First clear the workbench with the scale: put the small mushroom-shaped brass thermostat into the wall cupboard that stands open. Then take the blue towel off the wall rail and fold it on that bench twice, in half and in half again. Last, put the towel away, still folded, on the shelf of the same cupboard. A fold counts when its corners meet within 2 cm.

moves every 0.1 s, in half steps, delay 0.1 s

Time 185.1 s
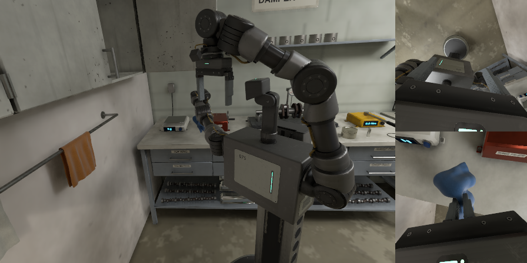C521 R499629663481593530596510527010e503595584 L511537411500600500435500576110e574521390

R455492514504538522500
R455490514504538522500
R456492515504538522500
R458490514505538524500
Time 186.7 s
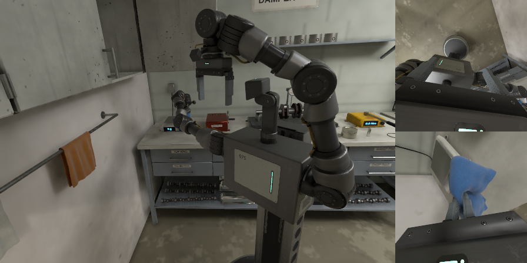C521 R459620668476569568559567454010e467605569 L511537411500600500435500576110e574521390

R432476416504522509500e393428375
R439484406500516503500e415442384
R447488400497508500500e432450391
R451488399495502496500e448452399
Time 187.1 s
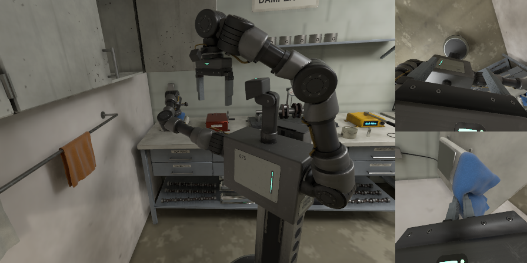C521 R445616653481564574546573449010e447593547 L511537411500600500435500576110e574521390

R458488394491496494500e461448402
R464486389487490492500e474440407
R473486385486486491500e485434411
R479488386484482492500e497424410
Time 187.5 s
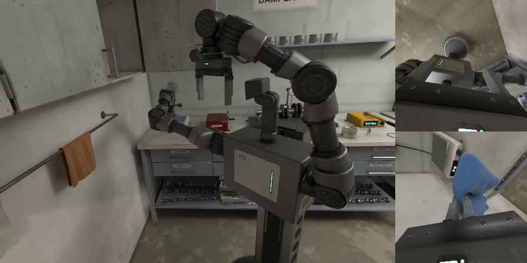C521 R437614634482569570549569446010e438583528 L511537411500600500435500576110e574521390

R481486386484480492500e505420414
R483486385484478492500e516414412
R486482385486476491500e526414415
R487482384486474491500e531422419
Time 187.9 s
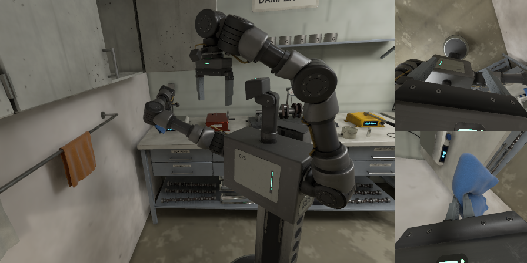C521 R433612612477576561559561447010e438569510 L511537411500600500435500576110e574521390

R490478384485472494500e538424424
R493478385485472494500e540432427
R494472386486470495500e552428426
R494464389488472497500e552436430
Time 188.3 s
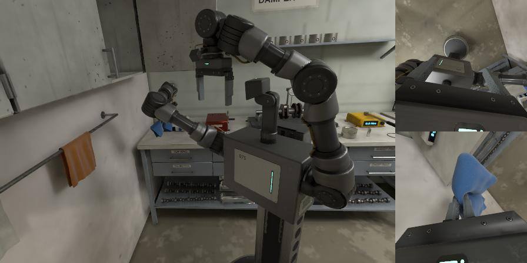C521 R431608590470582549569554452010e445554495 L511537411500600500435500576110e574521390

R495456394490472500500e564434432
R497450400491474502500e569438435
R497444407492474503500e567446442
R498438411494476505500e575446446
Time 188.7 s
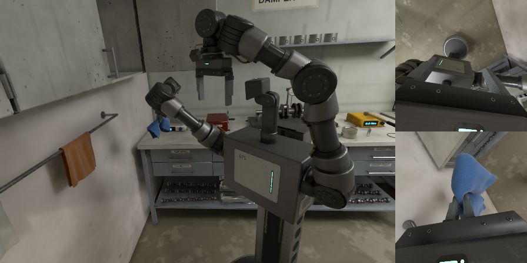C521 R431601569463585538577551462010e456542481 L511537411500600500435500576110e574521390

R498432418495478506500e583446450
R499430423496480508500e582452456
R500426424497480510500
R499424423497480510500e579464462
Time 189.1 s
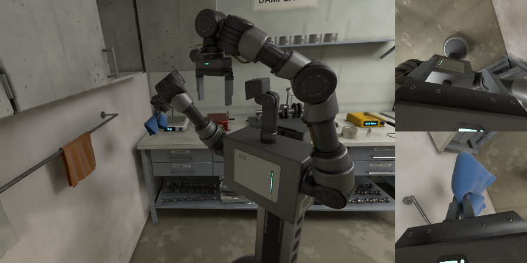C521 R430588553455584529580553471010e471533471 L511537411500600500435500576110e574521390

R498424424497480510500e590464467
R500430430497482510500e583470474
R502452453499486508500
hold
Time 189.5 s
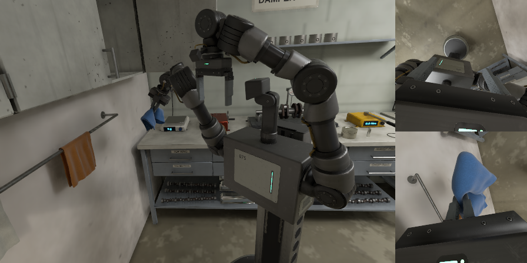C521 R430574539446582521579557480010e487526465 L511537411500600500435500576110e574521390

hold
hold
hold
hold
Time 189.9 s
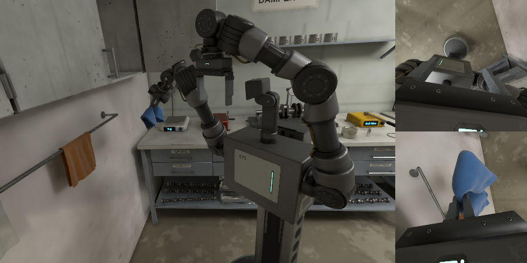C521 R430572536444581520579559482010e489526464 L511537411500600500435500576110e574521390

hold
R502496499502498499500
hold
hold
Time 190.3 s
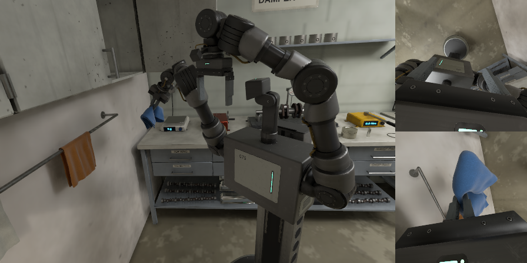C521 R431571536444581520579559482010e489526464 L511537411500600500435500576110e574521390

R500500500
hold
hold
hold
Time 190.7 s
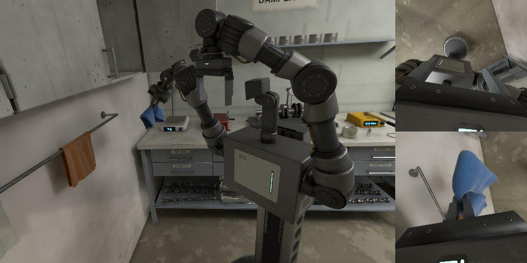C521 R430571536445581519579558482010e489526464 L511537411500600500435500576110e574521390

hold
hold
hold
hold
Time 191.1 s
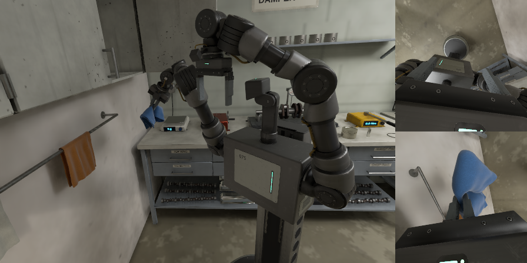C521 R430571536445581520579558482010e489526464 L511537411500600500435500576110e574521390

hold
hold
hold
hold
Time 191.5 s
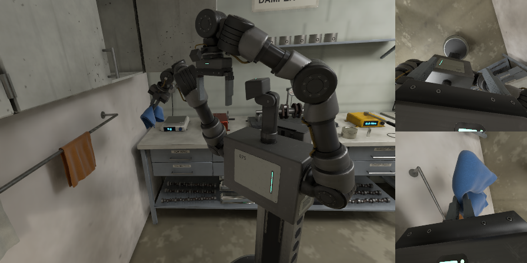C521 R430571536445581520579558482010e489526464 L511537411500600500435500576110e574521390

hold
hold
hold
hold
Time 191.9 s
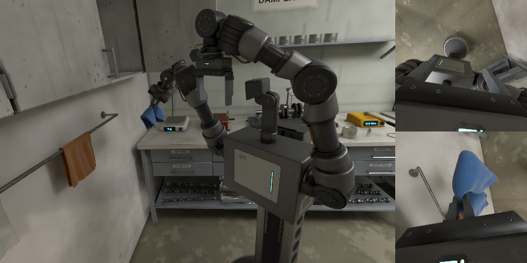C521 R430571536445581520579558482010e489526464 L511537411500600500435500576110e574521390

hold
hold
hold
hold
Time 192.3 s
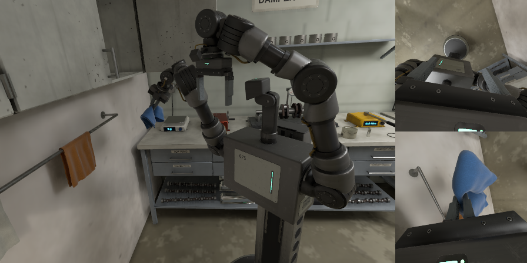C521 R430571536445581520579558482010e489526464 L511537411500600500435500576110e574521390

hold
R500492500e500492500 L500492500e500492500
R500482500e500482500 L500482500e500482500
R500470500e500470500 L500472500e502470499
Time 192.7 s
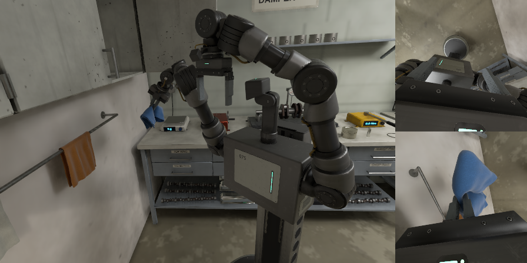C521 R430571536445581520579558482010e489525464 L511537411500600500435500576110e574521390

R502462499e500462500 L502464499e502462499
R502452499e503454500 L502452499e500456500
R502442499e504450502 L502442499e496454505
R500442500e504450502 L501442502e500452513
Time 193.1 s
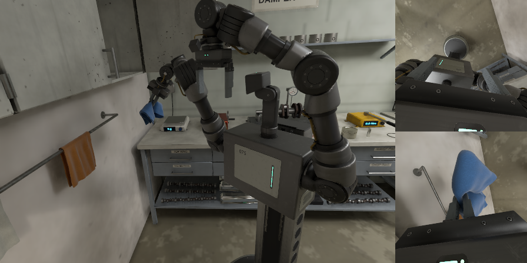C521 R430564536445581520579558482010e490518464 L511530411500600500435500576110e574514390

R500446500e501452502 L501448502e500452507
R500452500e500452500 L501452502e502452503
R500454500e500452500 L500454500e502452499
R500452500e500452500 L500452497e501452502
